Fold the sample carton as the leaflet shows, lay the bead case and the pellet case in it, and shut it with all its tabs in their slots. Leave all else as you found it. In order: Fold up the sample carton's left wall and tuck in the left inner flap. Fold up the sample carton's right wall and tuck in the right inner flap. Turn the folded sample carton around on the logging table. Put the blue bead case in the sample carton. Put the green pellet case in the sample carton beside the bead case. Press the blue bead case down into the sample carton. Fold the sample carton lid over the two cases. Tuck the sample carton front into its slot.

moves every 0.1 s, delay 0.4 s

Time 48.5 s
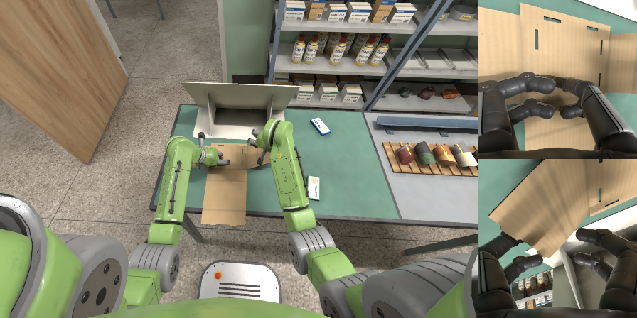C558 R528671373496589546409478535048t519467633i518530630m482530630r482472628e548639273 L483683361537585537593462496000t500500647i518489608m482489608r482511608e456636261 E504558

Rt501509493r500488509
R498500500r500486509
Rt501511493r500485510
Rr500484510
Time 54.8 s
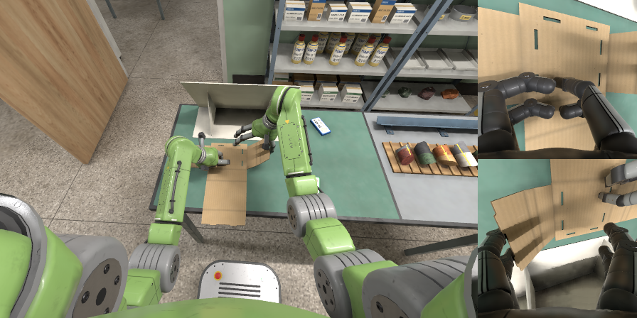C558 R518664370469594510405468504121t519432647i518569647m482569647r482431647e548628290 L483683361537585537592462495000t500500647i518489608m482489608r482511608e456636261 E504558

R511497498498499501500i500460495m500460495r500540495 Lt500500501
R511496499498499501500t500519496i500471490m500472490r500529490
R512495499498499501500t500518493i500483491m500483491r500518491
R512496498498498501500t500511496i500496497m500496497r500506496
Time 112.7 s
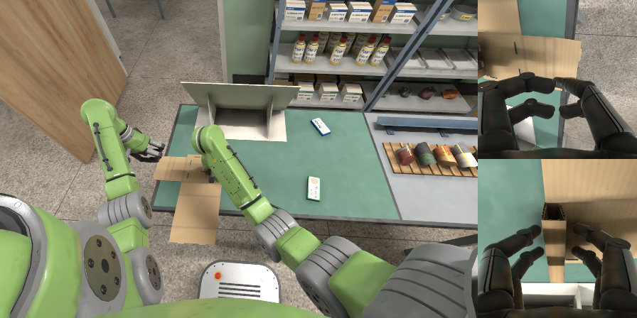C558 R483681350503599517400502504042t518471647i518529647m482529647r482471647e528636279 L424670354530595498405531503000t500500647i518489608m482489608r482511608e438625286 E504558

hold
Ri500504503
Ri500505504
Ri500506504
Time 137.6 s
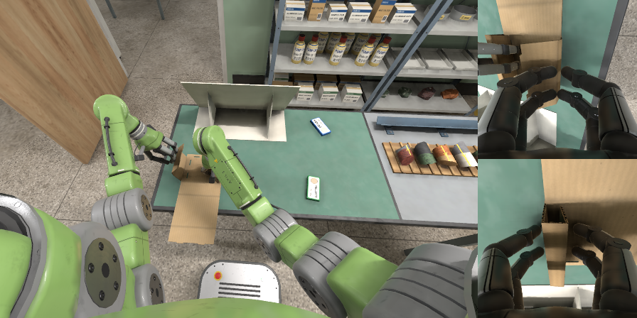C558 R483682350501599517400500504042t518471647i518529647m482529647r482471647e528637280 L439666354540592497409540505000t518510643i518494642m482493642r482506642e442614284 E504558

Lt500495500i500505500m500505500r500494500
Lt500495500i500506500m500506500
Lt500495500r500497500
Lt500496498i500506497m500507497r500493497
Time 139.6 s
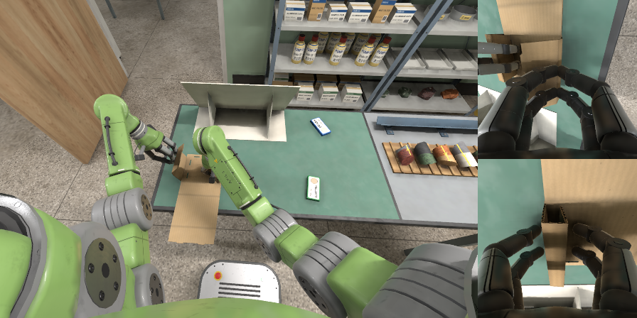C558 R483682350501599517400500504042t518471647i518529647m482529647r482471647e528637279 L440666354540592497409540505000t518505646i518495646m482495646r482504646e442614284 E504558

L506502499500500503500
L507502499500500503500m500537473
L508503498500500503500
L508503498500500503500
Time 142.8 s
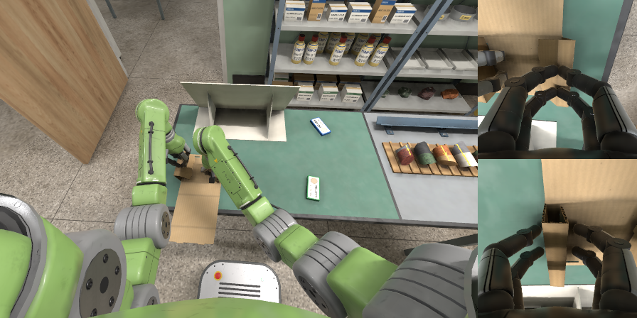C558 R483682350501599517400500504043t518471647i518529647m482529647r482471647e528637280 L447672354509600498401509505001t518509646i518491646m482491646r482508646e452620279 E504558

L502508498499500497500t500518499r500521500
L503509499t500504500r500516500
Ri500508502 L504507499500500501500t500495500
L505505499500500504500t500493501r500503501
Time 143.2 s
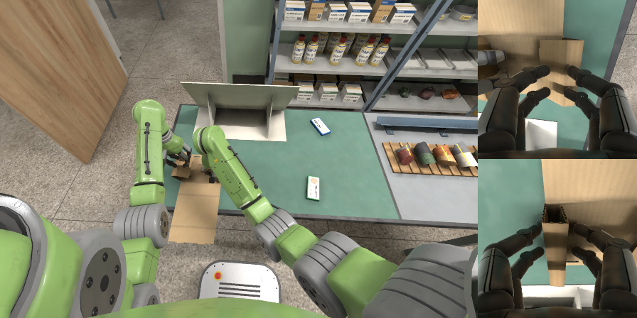C558 R483682351501599517400500504043t518471647i518529647m482529647r482471647e528637280 L447673354514599499401514505034t518528646i518478646m482477647r482524645e451620279 E504558

L506504499500500506500t500492499i500513497m500513497r500489500
L507504499500500506500t500481495i500528490m500528490r500469494
L507504499501500506500t500471489i500538482m500538481r500456485
L506503499501500507500t500478492i500523489m500523489r500466488
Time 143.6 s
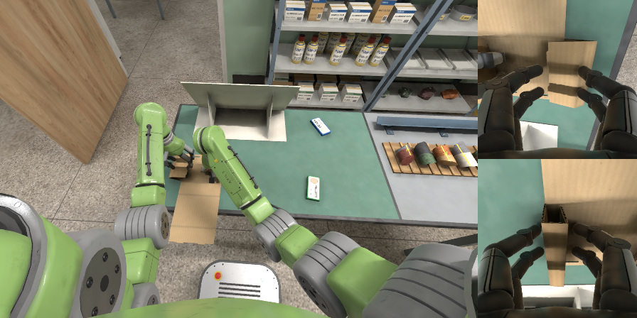C558 R483682350501599517400500504042t518471647i518529646m482529647r482471647e528637280 L448675354512599498401512505046t518534647i518472646m482472647r482539645e452621279 E504558

Ri500509503 L505503499500500507500t500511505i500478508m500478508r500512506
L506503499500500507500t500516507i500471511m500473510r500518507
Ri500508503 L506503499501500507500r500518506
L506503499501500506500t500511502
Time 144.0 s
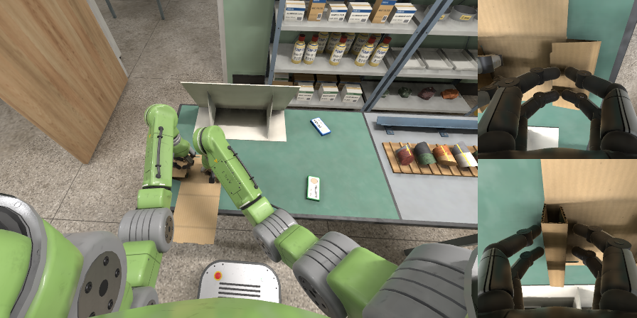C558 R483682350501599517400500504043t518471647i518529646m482529647r482471647e527637280 L450676353502600499400502506000t518512640i518501636m482499636r482510639e454622277 E504558

L504502500t500508501
L502501500500500501500
hold
Lt501504500
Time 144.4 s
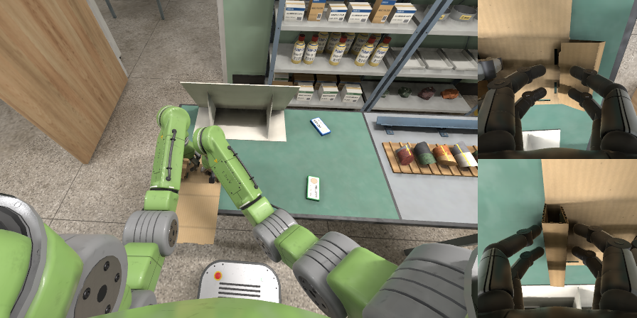C558 R483682350501599517400500504043t518471647i518530647m482529647r482471647e527637280 L452678353492600500401492505036t518526646i518474646m482474646r482527646e456623277 E504558

L498500500
L496495500500500496500
Ri500507502 L493490500499500492500
L491488500499500490500
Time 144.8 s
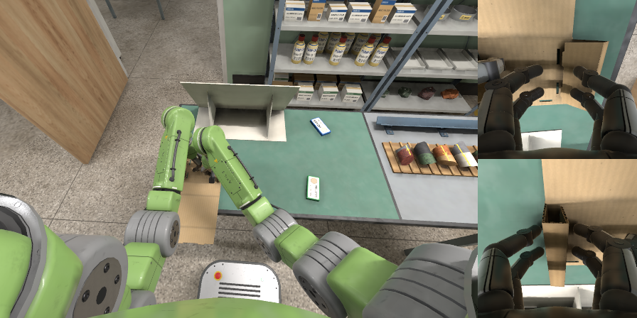C558 R483682350501599517400500504043t518471647i518530647m482529647r482471647e527637280 L453678353491600500401491505040t518529646i518472646m482472646r482528646e456623277 E504558

L490488500499500489500t500502500
L489488500499500488500t499501501
L488489501500500488500t499498500
L487492501500500488500t499497500
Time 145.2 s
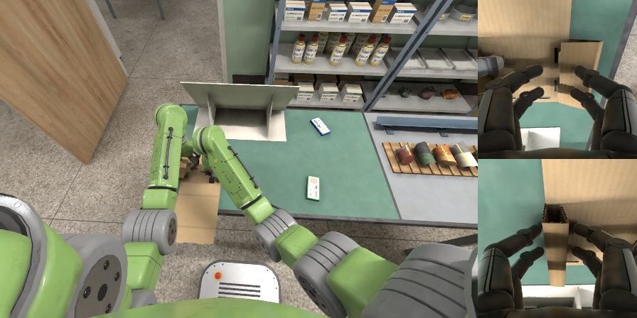C558 R483682350501599517400500504043t518471647i518529647m482529647r482471647e527637280 L451674353500600499400500505042t519530646i518472646m482472646r482528646e454621278 E504558

L487494501499500488500t500497500
L486496501499500489500
L486498501499500489500
L487501501499500488500
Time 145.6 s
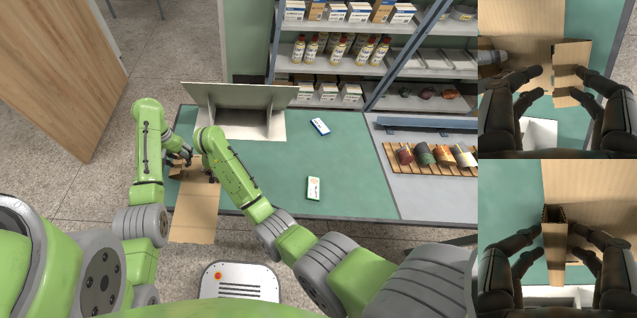C558 R483682350501599517400500504042t518471647i518529646m482529647r482471647e528637280 L446670354518598499402518505042t518530646i518472646m482472646r482527646e450618280 E504558

L487502501499500489500
L492502500500500493500
hold
hold
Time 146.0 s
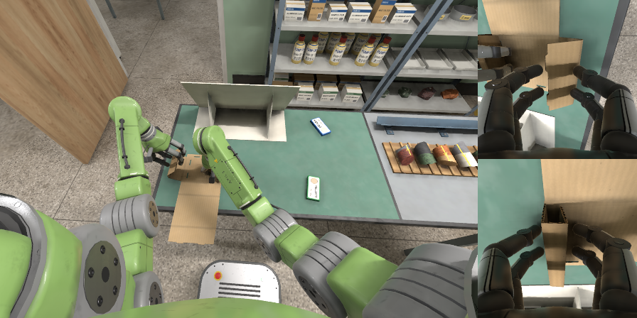C558 R483682350501599517400500504042t518471647i518529646m482529647r482471647e528637280 L440669354534594497406535505040t518528647i518472646m482472646r482528646e444616283 E504558

hold
hold
Ri500508503 L501495499
R502508498 L501490499
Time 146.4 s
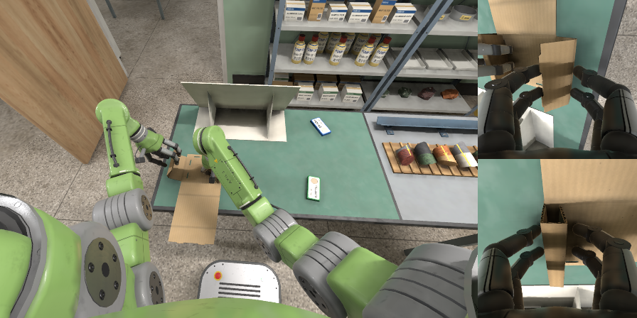C558 R483682350501599517400500504042t518471647i518529646m482529647r482471647e528637279 L439670354540591497409540505040t518528647i518472646m482472646r482528646e442615284 E504558

L499488499
L497489500
L493492501
L490496501
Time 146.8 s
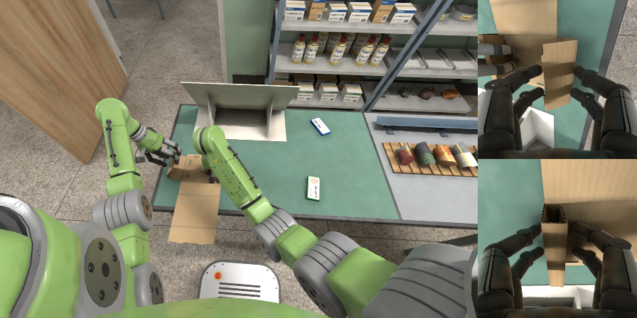C558 R483682350501599517400500504042t518471647i518529646m482529647r482471647e528637279 L439667354540592497409540505040t518528647i518472646m482472646r482528646e442614284 E504558

L489500501
L489504500499500499500
Ri500509503 L490508500
L492509500500500499500
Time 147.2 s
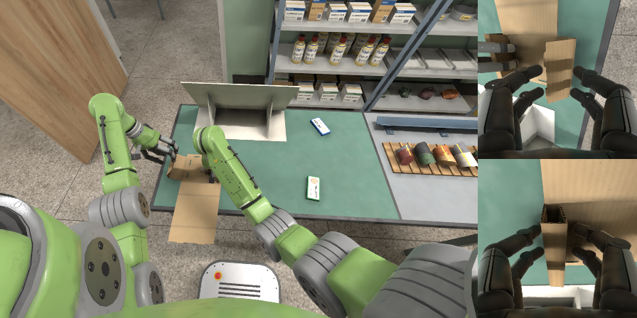C558 R483682350501599517400500504042t518471647i518529646m482529647r482471647e528637280 L436664354540591497409540505040t518528647i518472646m482472646r482528646e441612285 E504558

L495510500
L498511500500500498500
R503507498 L502509500500500498500
Ri500510503 L506507499500500497500
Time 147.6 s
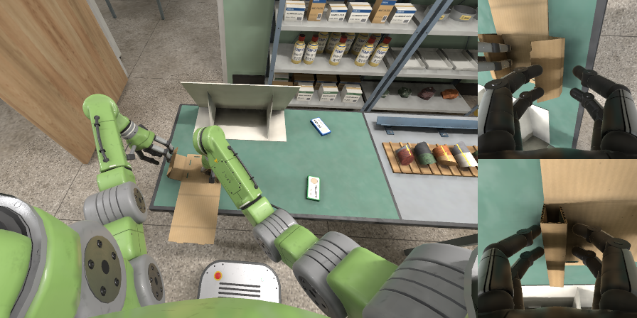C558 R483682350501599517400500504042t518471647i518528646m482529647r482471647e528637280 L431667354542591496409542505040t518528647i518472646m482472646r482528646e438612287 E504558

L508505499
L509504499500499498500
L508504499500500497500
L508505499500500497500
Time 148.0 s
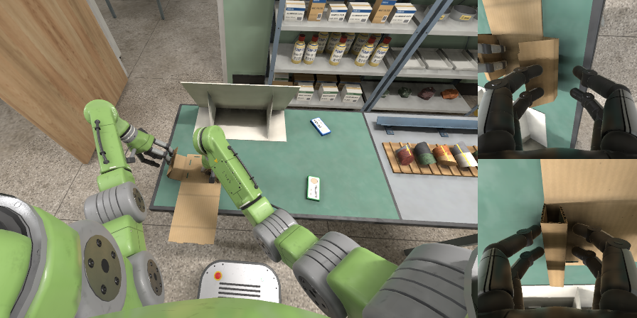C558 R483682350501599517400500504042t518471647i518529647m482529647r482471647e528637279 L432671354545589496411545505040t518528647i518472646m482472646r482528646e438614287 E504558

L507506499500500498500
L507506499500500498500m500499501
L507507499500500497500
L506507499500500497500
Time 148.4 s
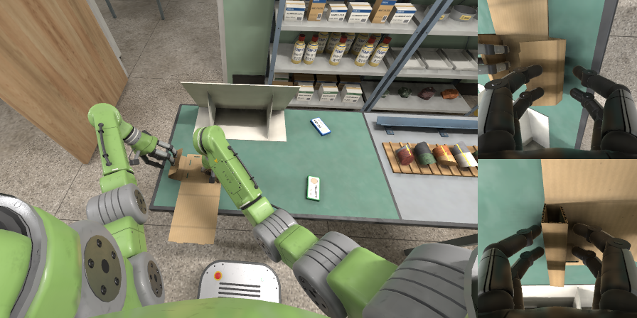C558 R483682350501599517400500504042t518471647i518529647m482529647r482471647e528637280 L435673354548587496413548504040t518528647i518472646m482472646r482528646e438615287 E504558

L505507499500500497500
L504507499500500497500
L503505499
hold
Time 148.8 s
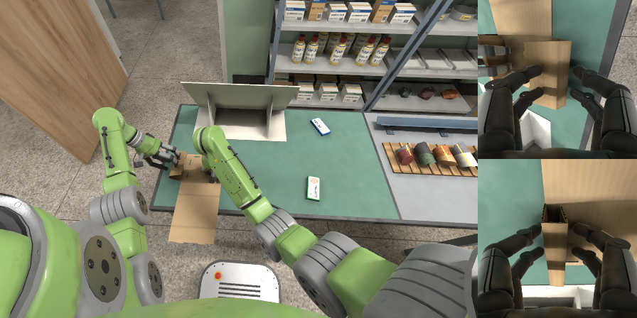C558 R483682350501599517400500504042t518471647i518529647m482529647r482471647e528637280 L438676354552586496415552504040t518528647i518472646m482472647r482528646e438617287 E504558

L501500500
hold
Lm500501499
L503498499500500502500
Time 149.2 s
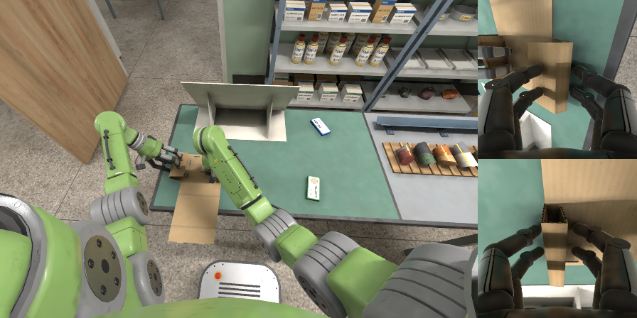C558 R483682350501599517400500504042t518471647i518529647m482529647r482471647e528637280 L439678354554584496416554504040t518528647i518472646m482471647r482528646e438618287 E504558

Ri500510502 L506497499500500503500
L507496499500500504500
L506495500500500505500
L507495500501500507500
L509496500501500508500
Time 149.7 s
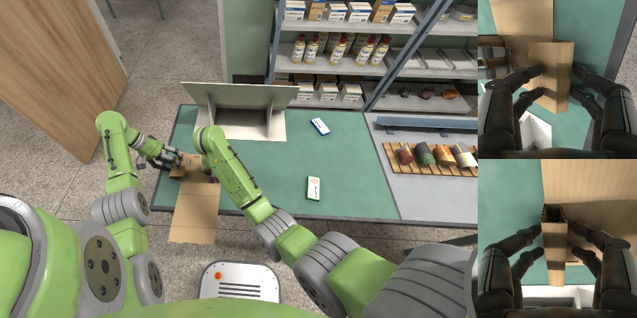C558 R483682350501599517400500504042t518471647i518529647m482529647r482471647e528637280 L440677354552585496415552504040t518528647i518472646m482472646r482528646e439618286 E504558

L510496499500500508500r500498500
L509497499500500507500t500498500m500500501
L509498499500500507500r500497500e508506495
Re500500498 L509500499500500508500t500497499
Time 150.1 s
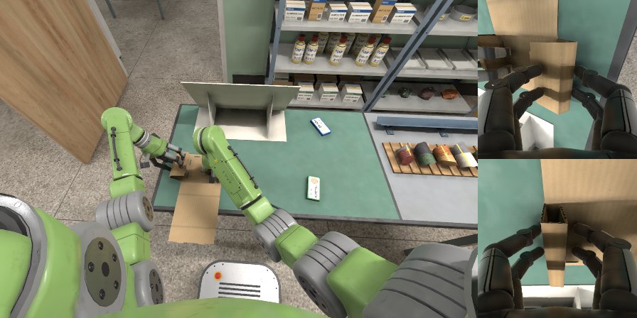C558 R483682350501599517400500504042t518471647i518529646m482529647r482471647e528637280 L442676354543590497410543505041t518529647i518472646m482472646r482530647e443618284 E504558

L509500499501500508500r500496500
L508499499501501508500t500497499
L508500499500501508500
R502508498 L508500499500500507500t500497500
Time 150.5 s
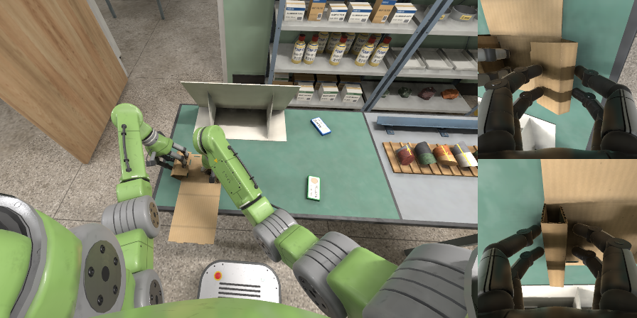C558 R483682350501599517400500504042t518471647i518529646m482529647r482471647e528637280 L445674354533594497406533504041t518529647i518472646m482472647r482529647e447619282 E504558

hold
Ri500510503 L503500499500500502500r500497499
Lm500500499
L502501500500500500500
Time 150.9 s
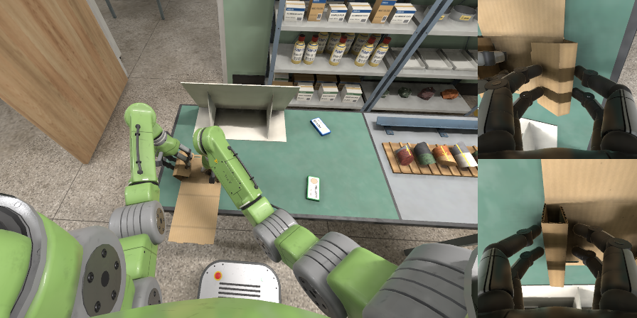C558 R483683350501599517400500504042t518471647i518529646m482529647r482471647e528637280 L447675354521598498402521505040t518528646i518472646m482472647r482528647e450620280 E504558

hold
hold
Re500502498 Le500510501
Ri500510504e500502499 Le500518502
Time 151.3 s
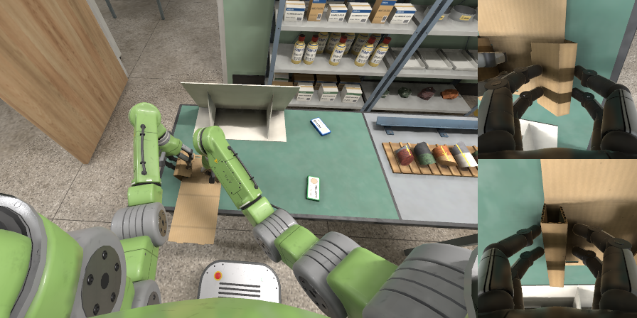C558 R483683351501599517400500504042t518471647i518529646m482529647r482471647e528637280 L447675354520598498402520505040t518528647i518472646m482472646r482528647e450620280 E504558

Re500501498 Le499520503
Re500500498 Le499518503
Re500499498 Le499517503
R503508498i500511503e500499498 Le499516504
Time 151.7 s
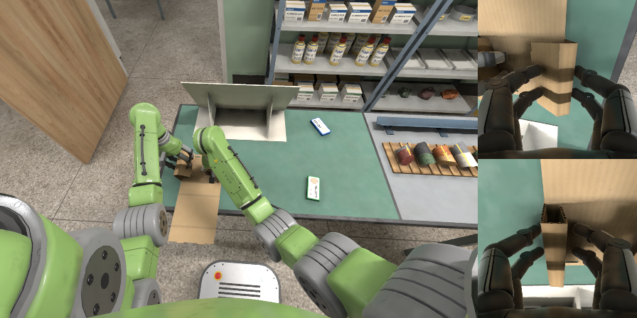C558 R483682351501599517400500504042t518471647i518529646m482529647r482471647e528636280 L447675354520598498402520505040t518528647i518472646m482472646r482528646e450624280 E504558

Re500499498 Le499514503
L503501499500500503500r500498500
L506501499500500506500
R503507498 L508502499500500508500t500499499
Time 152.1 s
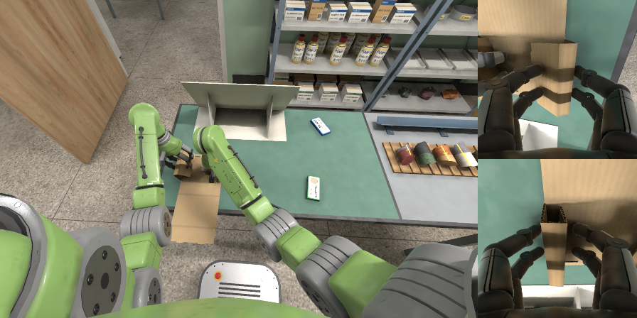C558 R483682351501599517400500504042t518471647i518529647m482529647r482471647e528636280 L447675354520598498402520505040t518528647i518472647m482472646r482528646e450631281 E504558

Ri500511502 L508502499501500509500
R502507498 L508502499501500509500
L508502499500500509500
Ri500510502 L508504499500500509500
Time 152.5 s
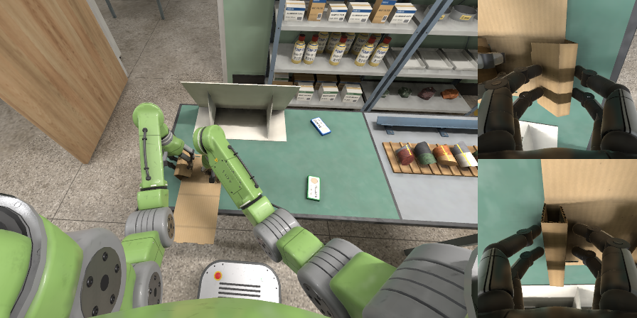C558 R483682351501599517400500504042t518471647i518529647m482529647r482471647e528635280 L449675354512599498401513505040t518528647i518472647m482472646r482528647e452633281 E504558

L508505499501501509500
L508504499501501509500
L508504499500500508500t500497500
L507503499500500505500
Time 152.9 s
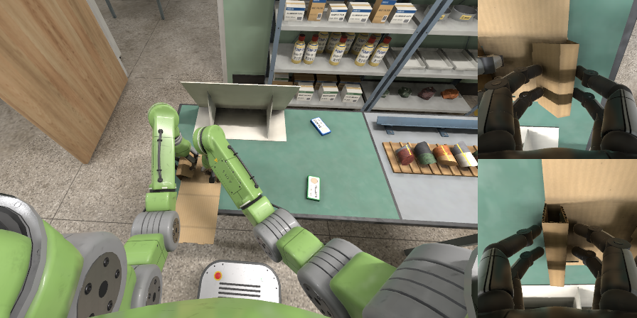C558 R483682350501599517400500504043t518471647i518530647m482529647r482471647e528635279 L451676353499600499400499505041t518529646i518472646m482472646r482528647e455635280 E504558

Ri500509502 L504502500500500502500
Lt500497500
Lr500496499
hold
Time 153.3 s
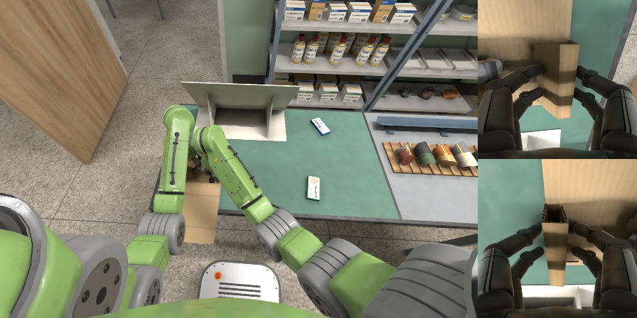C558 R483682350501599517400500504043t518471647i518530647m482529647r482471647e528635279 L453677353488599500401488506041t518528646i518472647m482472646r482529647e457636279 E504558

R502508498 L500502499
L499503500500500498500m500500501
R502507498 L498504500500500497500
Ri500508502 L497505500500500497500
L496504500500500498500r500498500
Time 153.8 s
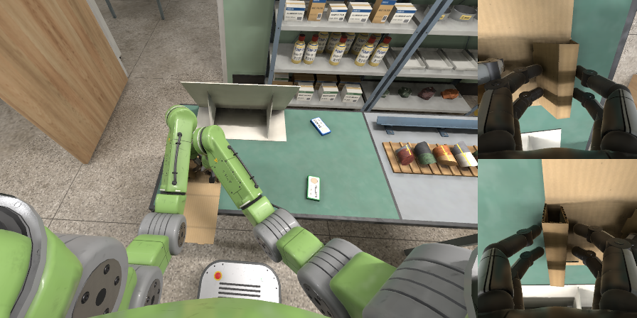C558 R483682351501599517400500504043t518471647i518530647m482529647r482471647e528635279 L453677353487599500401487506040t518528647i518472647m482472646r482528647e457636279 E504558

L496503500500500498500
L496502500500500497500t500501500r500501500
L495502500500500497500t500502500r500502500
Ri500507503 L495503499499500498500m500501499
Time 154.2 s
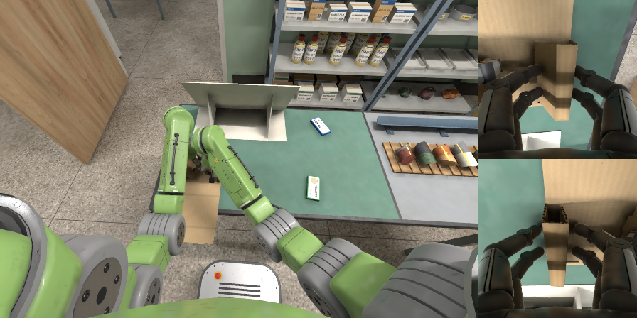C558 R483682350501599517400500504043t518471647i518530646m482529647r482471647e528635279 L452679353491600500401491505039t518526647i518472647m482472647r482526646e456637279 E504558

R501508498i500506503 L495503499499500498500m500502499
L495503500500500498500
L495504500500500498500i500502500r500501500
L495504500
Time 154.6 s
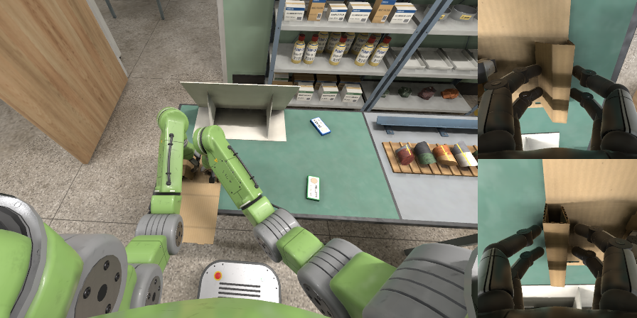C558 R483682351501599517400500504044t518471647i518531646m482529647r482471647e528635279 L450679354495600500400495506040t518527647i518471647m482471647r482527646e455636279 E504558

L494503500500500499500
Ri500506503 L495503500m500503500
Li500503500
Ri500506502
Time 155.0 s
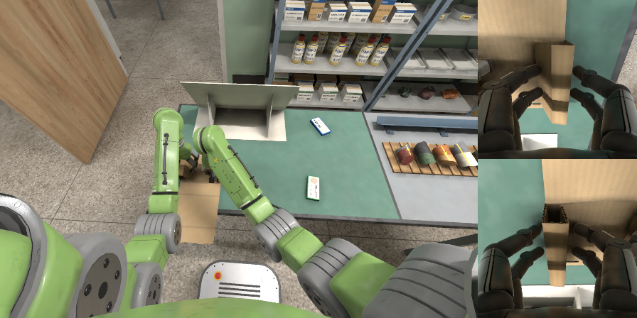C558 R483682351501599517400500504043t518471647i518530647m482529647r482471647e527635280 L449680354499600499400499506041t518528647i518471646m482471646r482527646e454637280 E504558

Ri500506502
R502508498 Lm500503501
L499502499
Ri500505502 L500501499t500499500i500501501m500501501r500499501
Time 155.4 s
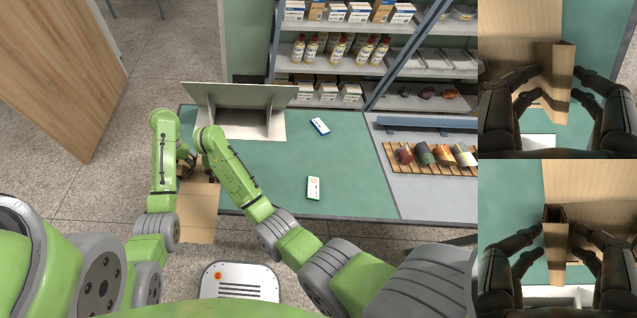C558 R482682351500599517400500504043t518471647i518529647m482529647r482471647e527635280 L448680354500600500400500506041t518528647i518471646m482471646r482528646e453637280 E504558

Lt500497499i500504499m500504499r500497499
L501501499t500494499i500509498m500509498r500492498
L501501499499500502500
Ri500505502 L501500499i500506499m500506499r500495500
L501499500500500502500t500502501i500499501m500499501r500503502
Lm500497502
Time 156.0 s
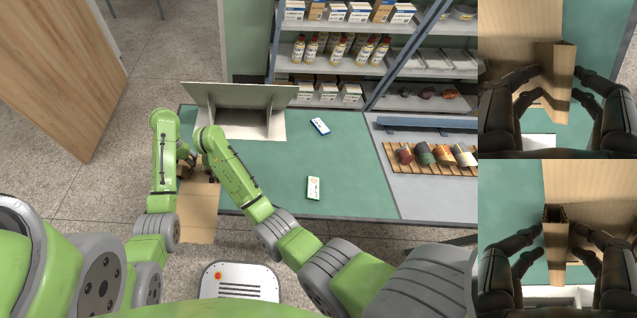C558 R483682351501599517400500504043t518471647i518530647m482529647r482471647e528635280 L448680354500600500400500506038t518526646i518472646m482472646r482526646e453636280 E504558

L501500499500500502500i500497502
L502500499m500498501
L503500500i500499500
Li500501500
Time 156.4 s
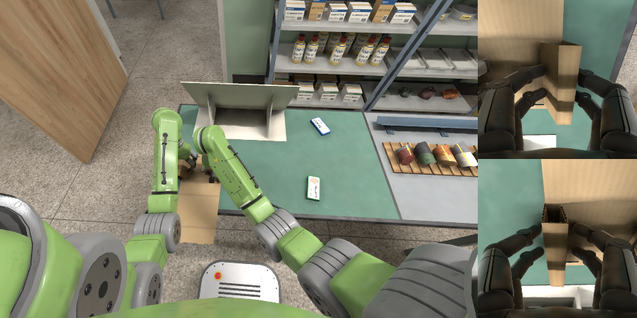C558 R483682350501599517400500504042t518471647i518529646m482529647r482471647e528635279 L449680354498600499400498506031t518523646i518477646m482477646r482523646e454636280 E504558

hold
hold
Lm500500499
Lm500501499
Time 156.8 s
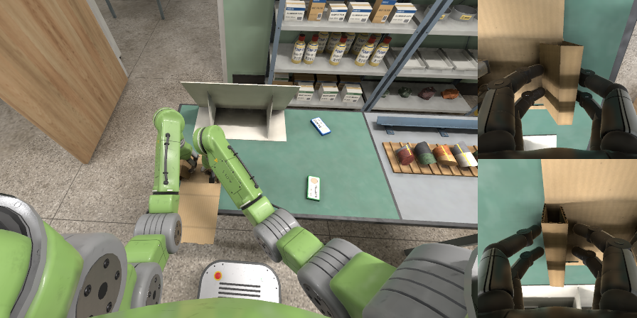C558 R483682350501599517400500504042t518471647i518529646m482529647r482471647e528635279 L449680354496600499400496506034t518525647i518474647m482474647r482525647e455636280 E504558

Li500501499
Ri500505503
Lt500498500m500501500r500498500
L501500499t500497499i500504499m500503499r500496499
Lt500494498i500509498m500509498r500491497
Ri500505502 Li500509498
Lt500494499r500491498
